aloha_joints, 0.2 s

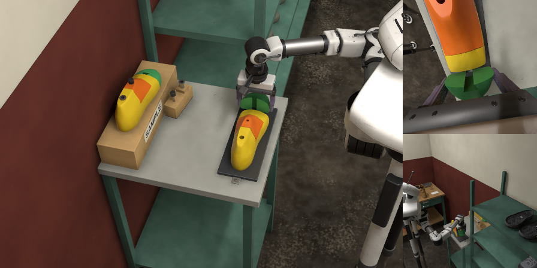R joints 75 90 -85 121 -87 94 -62, 640 -101 77, 0 0 -100, 95 32 0, 92. Torso joints 606. Base. Camera -35 1023 1402, 42 -52 -74, -81 -58 -5
[1.306, 1.574, -1.476, 2.119, -1.517, 1.645, -1.083, 0.84, 0.606, 0.000, 0.000, 0.000]

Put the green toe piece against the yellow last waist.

[1.312, 1.562, -1.499, 2.134, -1.538, 1.632, -1.074, 0.73, 0.606, 0.000, 0.000, 0.000]
